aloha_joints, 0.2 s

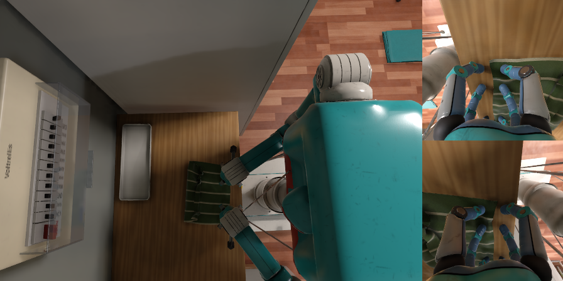R joints -5 -4 -35 105 -7 -103 -98, 258 -91 13, 0 0 -100, -63 77 0, 40, tips 0 -27 123, 27 0 123, 0 27 123, -27 0 123. L joints 11 7 -50 101 13 -102 -85, 269 64 12, 0 0 -100, 77 64 0, 41, tips 0 27 123, 28 0 123, 0 -27 123, -27 0 123. Torso joints 560. Base. Camera 337 -31 1111, -1 -18 -98, -100 5 0
[0.193, 0.125, -0.873, 1.765, 0.225, -1.775, -1.489, 0.33, 0.000, 0.027, 0.123, 0.028, 0.000, 0.123, 0.000, -0.027, 0.123, -0.027, 0.000, 0.123, -0.095, -0.076, -0.609, 1.841, -0.121, -1.804, -1.709, 0.32, 0.000, -0.027, 0.123, 0.027, 0.000, 0.123, 0.000, 0.027, 0.123, -0.027, 0.000, 0.123, 0.560, 0.000, 0.000, 0.000]

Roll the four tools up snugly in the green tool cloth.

[0.196, 0.121, -0.873, 1.749, 0.225, -1.764, -1.490, 0.26, 0.000, 0.022, 0.123, 0.023, 0.000, 0.123, 0.000, -0.023, 0.123, -0.023, 0.000, 0.123, -0.090, -0.078, -0.606, 1.827, -0.117, -1.796, -1.709, 0.25, 0.000, -0.021, 0.123, 0.021, 0.000, 0.123, 0.000, 0.022, 0.123, -0.022, 0.000, 0.123, 0.560, 0.000, 0.000, 0.000]
